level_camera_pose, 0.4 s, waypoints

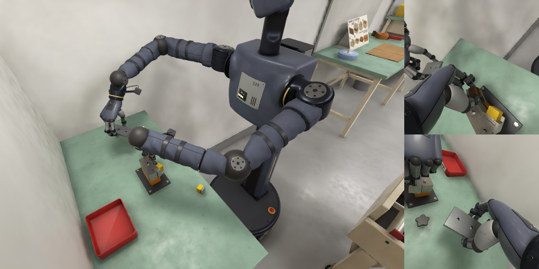R -381 594 686, 0 100 0, -37 0 -93, 46, tips 15 16 124, 25 77 125, 6 77 125, -10 43 56, -22 42 51. L -219 631 568, 1 100 0, 31 0 -95, 8, tips 16 -32 124, 18 -64 126, 7 -45 63, -10 -43 56, -22 -42 51. Base. Camera 737, -1 68 74, 100 1 0
R405649421500600500463500407046t500500500i500500500m500500500r500500500l500500500 L445658392501600500531500405008t500500500i500500500m500500500r500500500l500500500 B500500500

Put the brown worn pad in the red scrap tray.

R405648421500600500463500407032t502524495i499488498m500489497r500499500l501499501 L446657392500600500531500405000t504477492i502524490r500501500l501500500
